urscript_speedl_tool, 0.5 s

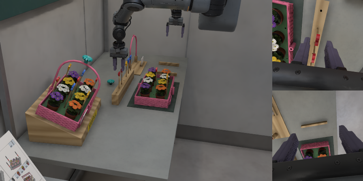R 286 552 2057, 0 100 0, 98 0 -20, 93. L -81 639 1613, 0 100 0, -98 0 21, 35. Base. Camera 834, 1 43 90, 100 -3 0

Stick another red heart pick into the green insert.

speedl(in_tool([0.000, 0.000, 0.000, 0.00, 0.00, 0.00]), a=5) # right
rq_move(2) # right
speedl(in_tool([0.001, -0.001, 0.048, 0.00, 0.00, 0.00]), a=5) # left
rq_move(159) # left
set_base([0.000, 0.000, 0.000])
